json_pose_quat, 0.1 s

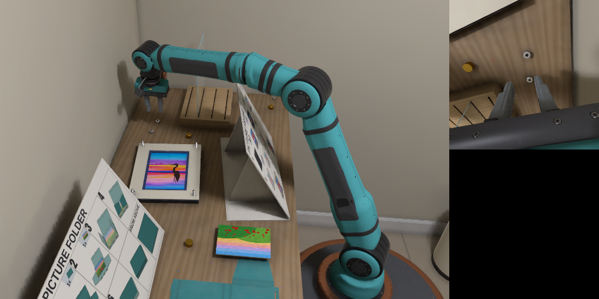R 860 281 100, 8 -11 -99, 74 68 -1, 34. Base. Camera -342 1015 1001, 58 -53 -61, -65 -76 4
{"arm": {"position": [0.860, 0.281, 0.100], "rotation": [0.059, 0.401, 0.914, -0.032], "gripper": 0.034}, "base": [0.000, 0.000, 0.000]}

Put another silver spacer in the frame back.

{"arm": {"position": [0.892, 0.249, 0.068], "rotation": [0.073, 0.410, 0.908, -0.036]}}
